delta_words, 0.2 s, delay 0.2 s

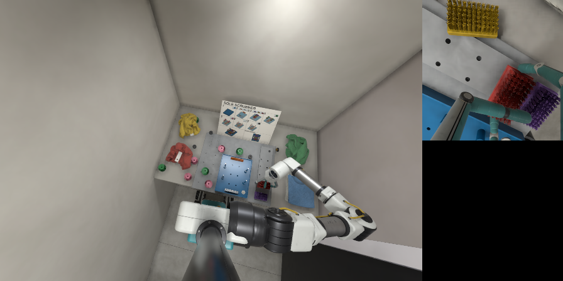R 363 1190 218, 0 100 0, -23 0 -97, 96, tips 0 54 154, 50 25 200, -44 29 199. Base. Camera 2035, -1 91 40, 100 1 0

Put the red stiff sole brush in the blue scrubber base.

R left 5 up 39 away 2 close 15t500500500i488498500m510499499 B500500500
